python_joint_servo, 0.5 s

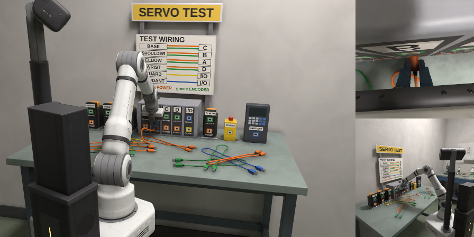R joints -21 28 96 -1 30 3, 664 226 58, 41 14 -90, 33 -95 0, 14. Torso joints 386. Base. Camera -670 -654 557, 84 47 -27, 49 -87 2
arm.servo_j([-0.362, 0.495, 1.683, -0.023, 0.518, 0.049])
arm.gripper.move(0.014)
torso.move(0.386)
base.move(0.000, 0.000, 0.000)

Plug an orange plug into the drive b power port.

arm.servo_j([-0.361, 0.492, 1.685, -0.022, 0.516, 0.046])
arm.gripper.move(0.028)
